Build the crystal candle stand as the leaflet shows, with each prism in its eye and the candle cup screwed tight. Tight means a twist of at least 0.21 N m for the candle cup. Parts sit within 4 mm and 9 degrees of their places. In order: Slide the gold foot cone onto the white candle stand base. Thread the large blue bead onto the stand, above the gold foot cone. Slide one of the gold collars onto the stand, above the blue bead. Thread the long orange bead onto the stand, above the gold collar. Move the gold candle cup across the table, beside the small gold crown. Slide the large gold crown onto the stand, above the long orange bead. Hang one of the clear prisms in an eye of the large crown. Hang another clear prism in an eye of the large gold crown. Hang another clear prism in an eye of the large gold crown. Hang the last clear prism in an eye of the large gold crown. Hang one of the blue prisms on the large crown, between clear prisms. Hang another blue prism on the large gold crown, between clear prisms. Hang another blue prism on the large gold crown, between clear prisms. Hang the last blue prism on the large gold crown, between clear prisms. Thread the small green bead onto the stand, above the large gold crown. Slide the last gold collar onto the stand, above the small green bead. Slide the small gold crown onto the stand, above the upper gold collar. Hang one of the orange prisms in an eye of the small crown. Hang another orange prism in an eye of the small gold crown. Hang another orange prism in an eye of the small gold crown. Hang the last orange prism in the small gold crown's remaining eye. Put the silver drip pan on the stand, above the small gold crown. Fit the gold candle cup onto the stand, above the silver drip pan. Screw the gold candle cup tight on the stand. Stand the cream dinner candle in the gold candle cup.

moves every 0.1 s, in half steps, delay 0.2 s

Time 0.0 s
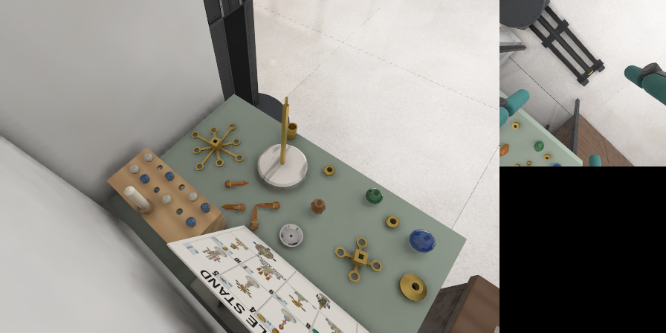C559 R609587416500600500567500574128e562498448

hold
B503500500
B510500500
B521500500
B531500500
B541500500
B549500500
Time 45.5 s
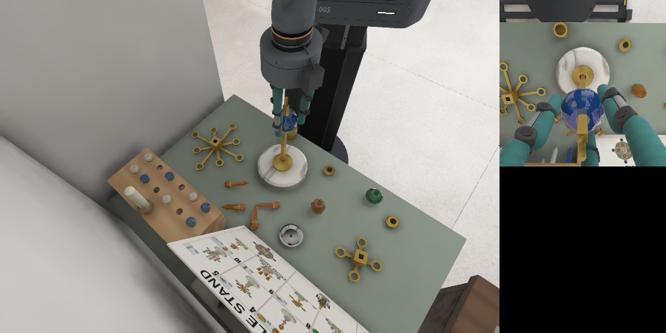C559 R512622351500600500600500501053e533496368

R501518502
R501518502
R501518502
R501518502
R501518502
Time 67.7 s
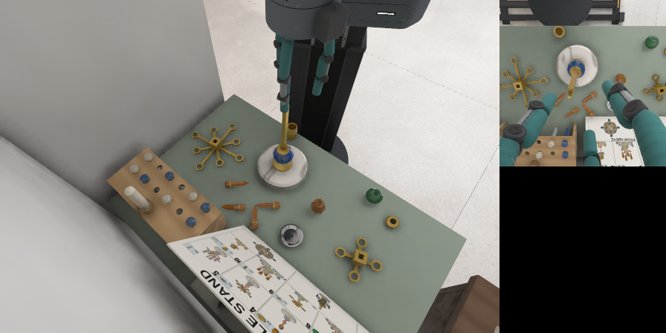C559 R517595343500600500600500501068e551489378

R545508427
R543512428
R539526435
R531542449
R519558466
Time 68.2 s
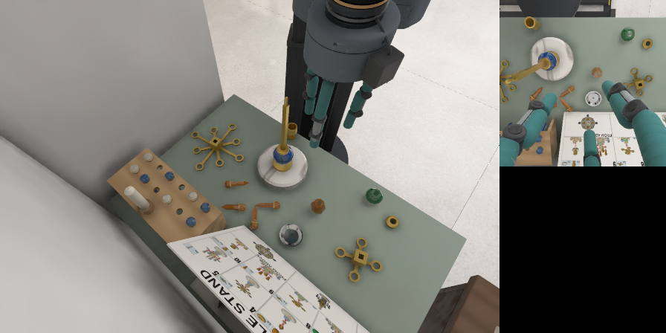C559 R528598325500600501600500501068e553493367

R509564481e496530465
R502568492
R502570499
R500568500
R499568498
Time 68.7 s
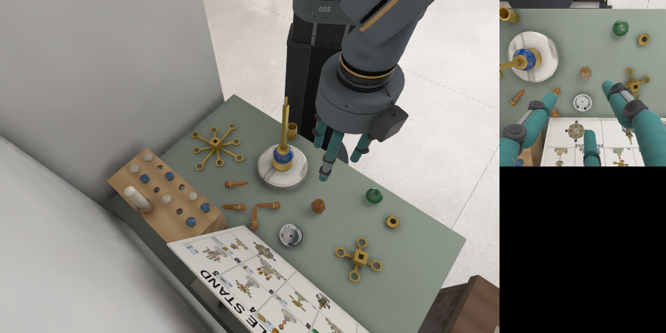C559 R531616319500600501600500501068e551501357

R499566498
R502568499
R502568499
R503568498
R503566498
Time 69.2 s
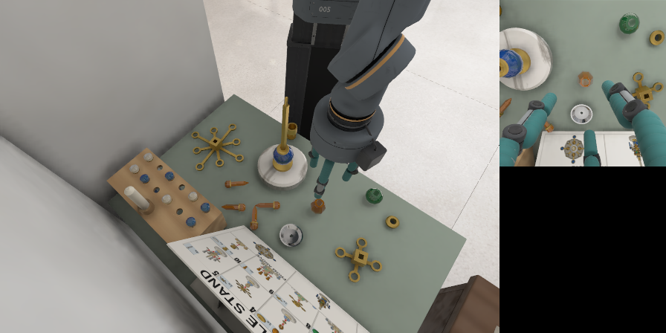C559 R532634319500600501600500501068e547512348

R502566499
R502566499
R501562497
R502546499e496540489
R502528499e501526497
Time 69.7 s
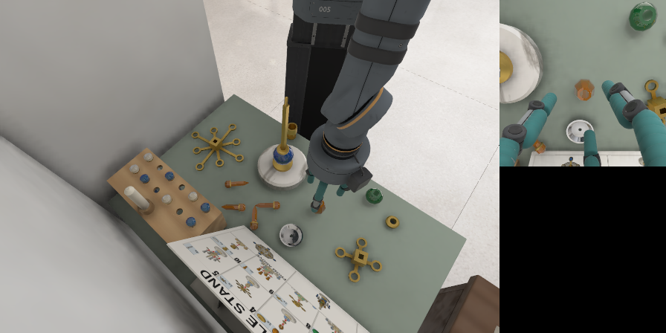C559 R532652319500600501600500501068e543525340

R501512502
hold
hold
hold
R502506499
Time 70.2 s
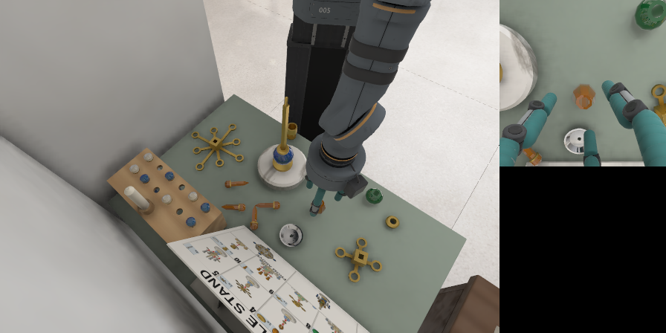C559 R532656319500600500600500501068e543528340

R502512499
R502516499
R500518500
R500520500
R502518499
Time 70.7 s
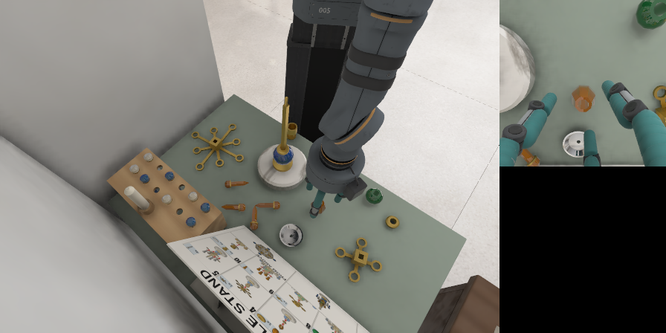C559 R533659319500600500600500501068e543531339

R502518499
R499518498
R499518498
R500518500
R500518500
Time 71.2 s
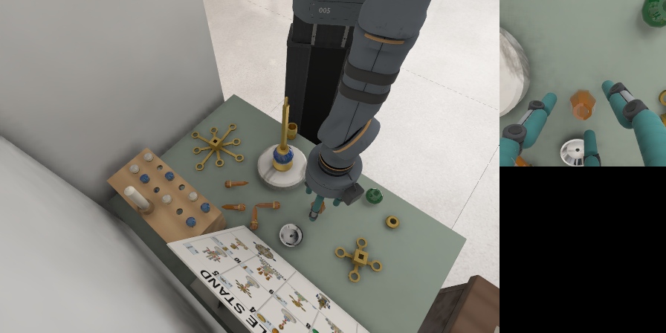C559 R533665318500600500600500501068e542536337

R500518500
R499516498
R500514500
hold
hold
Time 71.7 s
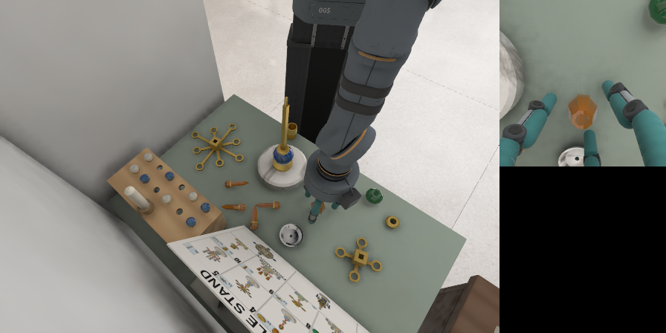C559 R533669318500600500600500501068e541540336

R500500500
R500500500500500500464
hold
hold
hold
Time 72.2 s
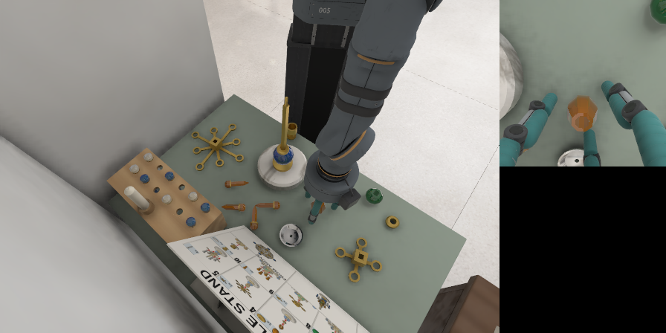C559 R533669318500600500600500501060e542540336

hold
hold
hold
hold
hold
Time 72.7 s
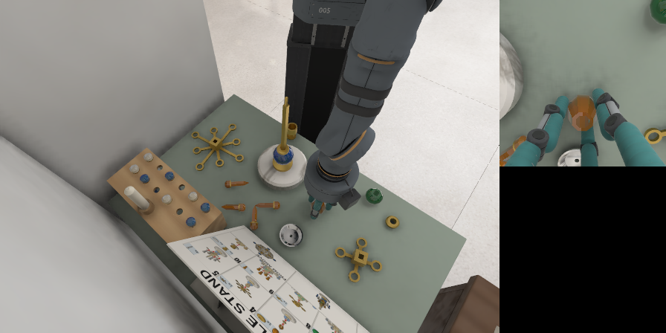C559 R533669318500600500600500501036e542540336

hold
R500490500
R500478500
R500468500
R500462500
R498448501
R498434504
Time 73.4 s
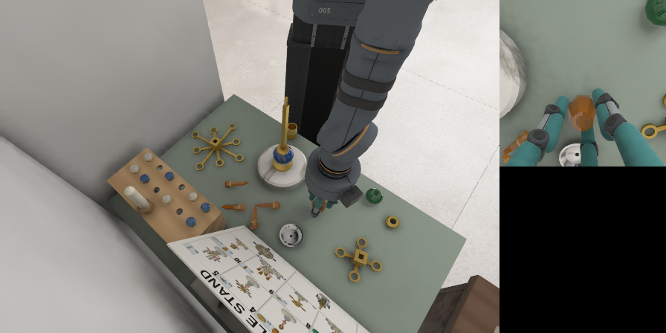C559 R533664318500600500600500501036e542534337

R496424505
R497420506
R497420506
R496418505
R496418505
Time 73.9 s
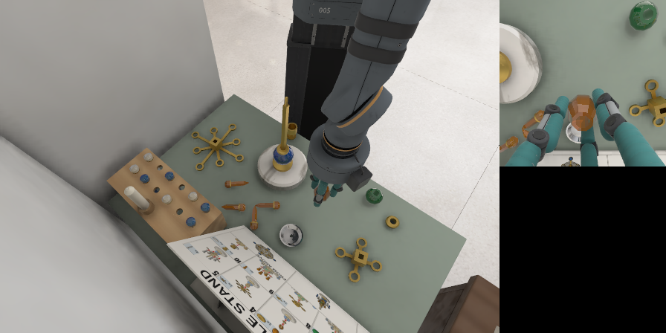C559 R532645319500600499600500501036e545517345

R499420505
R498420504
R498418504
R498418504
R498420504
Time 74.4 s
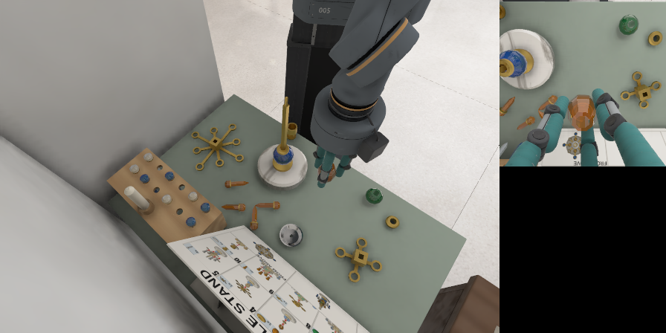C559 R531623321500600499600500501036e550503356

R498420504
R496418505
R493420509
R490428518
R482444532
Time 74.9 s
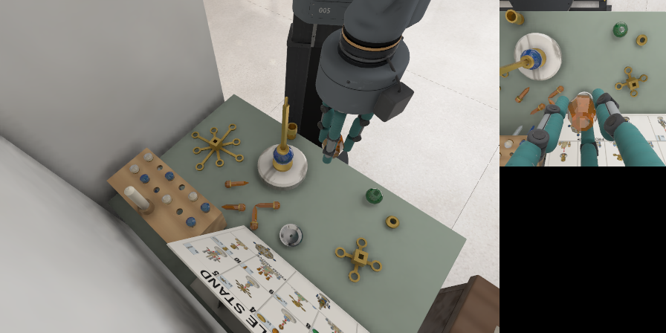C559 R530601322500600499600500501036e554493367

R472458542
R467476550
R464488554
R465496555
R467500554
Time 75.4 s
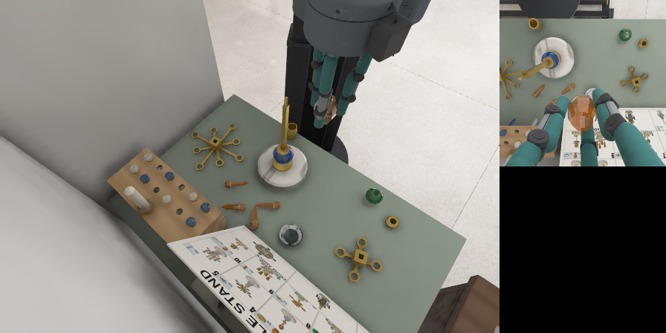C559 R524589333500600499600500501036e554489377

R466500553
R465500551
R470506548
R477512539
R487516522
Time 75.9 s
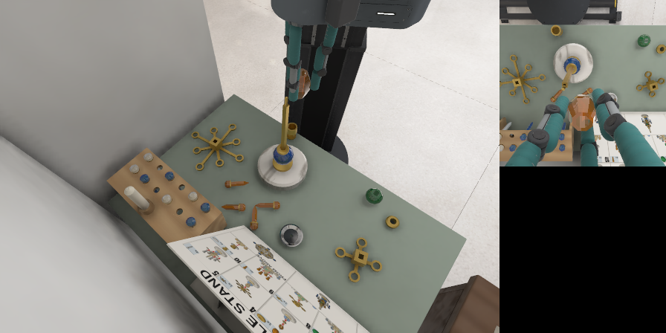C559 R515589347500600499600500501036e553487383

R495518508
R498518501
R499514498
hold
R500502500
